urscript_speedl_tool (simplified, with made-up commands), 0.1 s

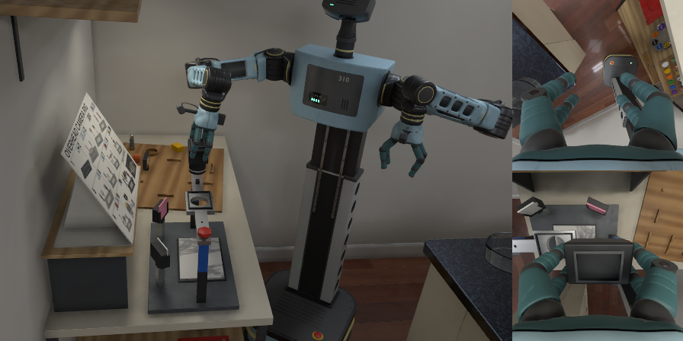R -117 631 1328, -20 98 -3, -17 0 99, 78, tips 19 -45 131, 19 49 132, -19 48 131, -19 -46 131. L 454 579 1212, 0 100 0, -89 0 46, 60, tips 19 38 131, 19 -38 131, -19 -37 131, -19 38 131. Base. Camera 978, 4 46 89, 100 -9 0

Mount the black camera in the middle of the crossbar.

right: speedl(in_tool([-0.011, -0.158, 0.020, 0.00, 0.00, 0.00]), a=5)
right: rq_move(111)
right: set_thumb([0.000, 0.000, 0.000])
right: set_index([0.000, 0.000, 0.000])
right: set_middle([0.000, 0.000, 0.000])
right: set_ring([0.000, 0.000, 0.000])
left: speedl(in_tool([0.000, 0.000, 0.000, 0.00, 0.00, 0.00]), a=5)
left: rq_move(117)
left: set_thumb([0.000, 0.000, 0.000])
left: set_index([0.000, 0.000, 0.000])
left: set_middle([0.000, 0.000, 0.000])
left: set_ring([0.000, 0.000, 0.000])
set_base([0.000, 0.000, 0.00])
